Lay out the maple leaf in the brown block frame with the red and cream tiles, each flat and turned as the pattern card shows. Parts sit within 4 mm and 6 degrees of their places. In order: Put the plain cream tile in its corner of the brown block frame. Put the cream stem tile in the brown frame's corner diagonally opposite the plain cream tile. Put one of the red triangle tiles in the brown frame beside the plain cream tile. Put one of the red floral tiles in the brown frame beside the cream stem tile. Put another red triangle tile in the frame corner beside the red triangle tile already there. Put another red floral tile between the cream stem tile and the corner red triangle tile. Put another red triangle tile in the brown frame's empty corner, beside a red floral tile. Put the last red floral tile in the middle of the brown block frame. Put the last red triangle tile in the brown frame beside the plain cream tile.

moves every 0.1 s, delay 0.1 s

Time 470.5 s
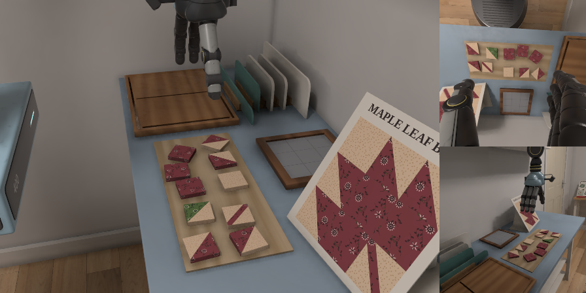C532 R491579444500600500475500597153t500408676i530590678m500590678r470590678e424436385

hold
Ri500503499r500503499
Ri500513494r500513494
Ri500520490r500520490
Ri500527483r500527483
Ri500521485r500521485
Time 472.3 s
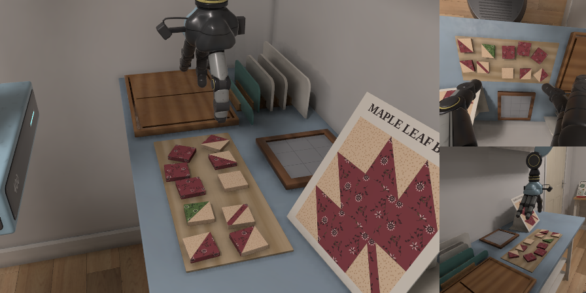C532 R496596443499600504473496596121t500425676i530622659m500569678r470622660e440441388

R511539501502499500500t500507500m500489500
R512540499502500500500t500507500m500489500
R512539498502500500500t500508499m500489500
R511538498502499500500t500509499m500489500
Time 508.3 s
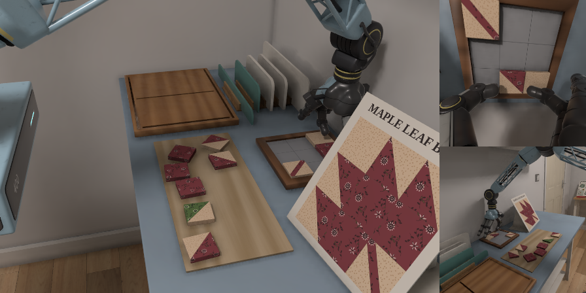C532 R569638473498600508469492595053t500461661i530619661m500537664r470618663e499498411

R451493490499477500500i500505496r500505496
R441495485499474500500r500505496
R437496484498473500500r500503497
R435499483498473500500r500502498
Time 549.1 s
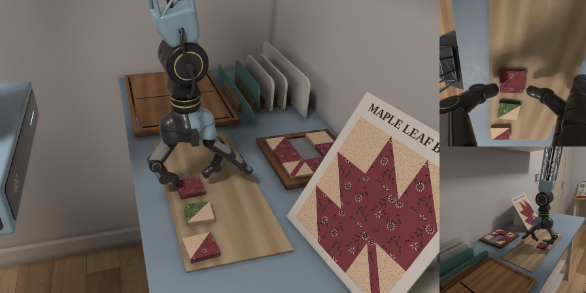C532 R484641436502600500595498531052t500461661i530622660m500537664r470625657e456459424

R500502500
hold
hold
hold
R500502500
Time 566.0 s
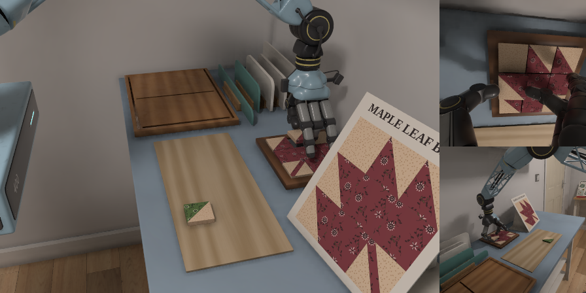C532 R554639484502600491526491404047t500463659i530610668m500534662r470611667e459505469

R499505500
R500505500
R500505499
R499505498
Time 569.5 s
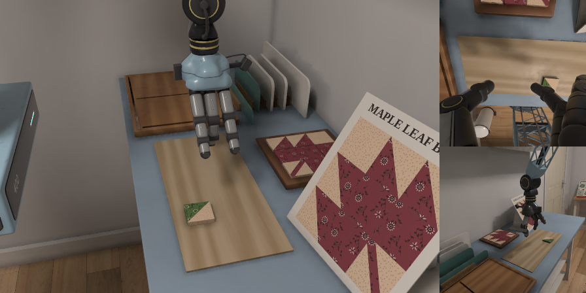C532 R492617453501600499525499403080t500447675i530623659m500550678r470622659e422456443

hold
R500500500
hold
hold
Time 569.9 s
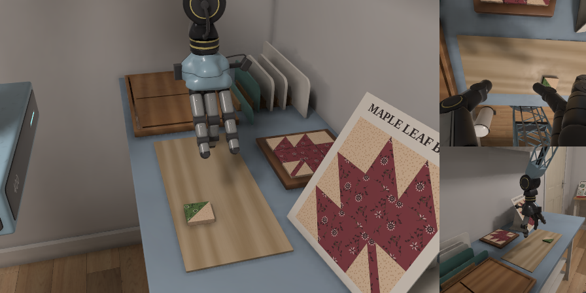C532 R492617453501600499525498403085t500445676i530623659m500553678r470622659e422456443

hold
hold
hold
hold
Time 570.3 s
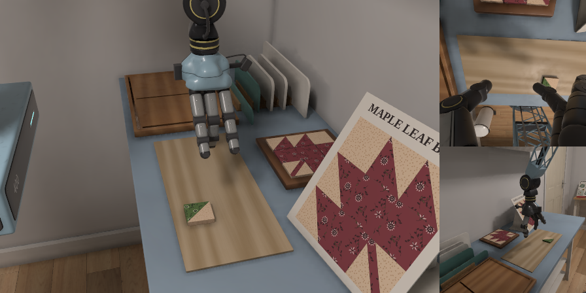C532 R492617453501600499525498403085t500445676i530623659m500553678r470622659e422456443

hold
hold
hold
hold
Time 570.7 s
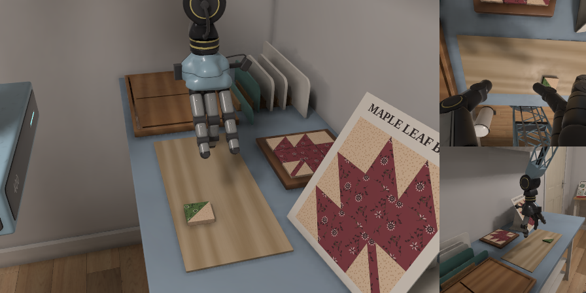C532 R492617453501600499525498403085t500445676i530623659m500553678r470622659e422456443

done
